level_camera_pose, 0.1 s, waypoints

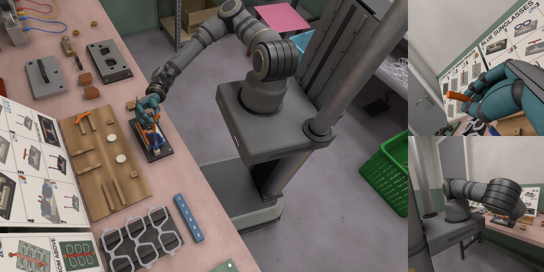R -93 610 465, 44 -2 -90, -88 -18 -43, 4, tips 14 30 104, 20 46 105, 5 47 105. Base. Camera 1580, 7 82 57, 100 -9 0
R477653366544498410412482457004t500500500i500500500m500500500 B500500500

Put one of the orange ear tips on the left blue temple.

R477653366544498410412482457000t501510497i499495499m500496498
